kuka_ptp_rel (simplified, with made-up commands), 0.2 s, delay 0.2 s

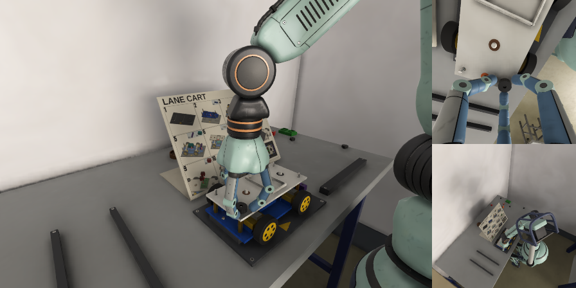R joints -46 -3 130 -11 46 -117, 217 226 93, 0 0 -100, -99 17 0, 31, tips 0 -23 146, 20 12 146, -21 12 147. Torso joints 165. Base. Camera -20 488 360, 71 -60 -37, -64 -77 0

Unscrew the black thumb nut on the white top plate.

PTP_REL {A1 -0.07, A2 -0.12, A3 0.18, A4 0.10, A5 -0.07, A6 25.89}
GRIP(31.3)
